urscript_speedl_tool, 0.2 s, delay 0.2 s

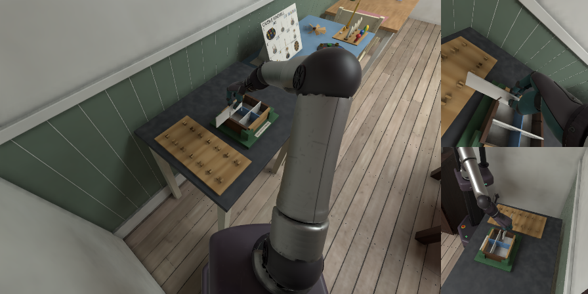R 57 583 644, -6 100 -2, -72 -3 69, 0, tips 15 39 124, 24 53 126, 7 54 125, -10 42 56, -22 42 51. Camera 731, 0 81 59, 100 0 0

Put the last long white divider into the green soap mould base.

speedl(in_tool([-0.140, 0.013, 0.011, -0.01, 0.07, 0.01]), a=5)
rq_move(255)
set_thumb([0.000, 0.000, 0.000])
set_index([0.000, 0.000, 0.000])
set_middle([0.000, 0.000, 0.000])
set_ring([0.000, 0.000, 0.000])
set_little([0.000, 0.000, 0.000])
